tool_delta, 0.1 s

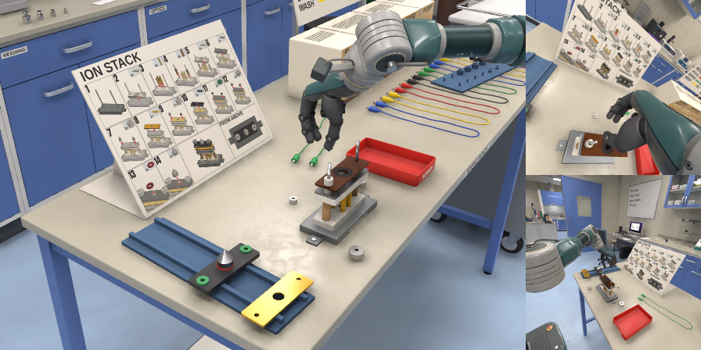R 101 458 920, -1 100 1, -58 -1 81, 23, tips 15 28 124, 24 65 126, 6 66 125, -10 40 66, -22 39 59. Base. Camera 636, 0 50 87, 100 0 0

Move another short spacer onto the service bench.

R503474509500501468499t500500500m500499500r500501499l500500500 B500500500
